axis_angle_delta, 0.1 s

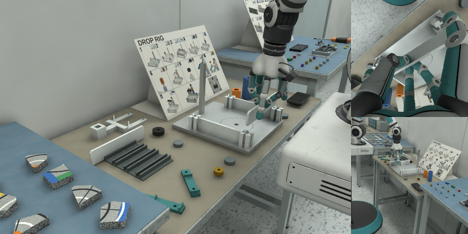R 356 -190 121, 7 0 -100, 100 -1 7, 2, tips 0 -8 146, 90 -29 145, 6 8 146, -6 8 146, -90 -29 145. Base. Camera 36 642 471, 56 -71 -42, -79 -62 0

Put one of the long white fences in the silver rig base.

position: -0.1 -0.9 -0.3; rotation: -0.97 0.24 -0.04 0.2; gripper: 1.1; thumb: 0.0 2.5 -1.8; index: 0.0 0.0 0.0; middle: -1.1 -1.9 -1.4; ring: 1.1 -1.9 -1.5; little: 0.0 0.0 0.0
base: 0.0 0.0 0.0
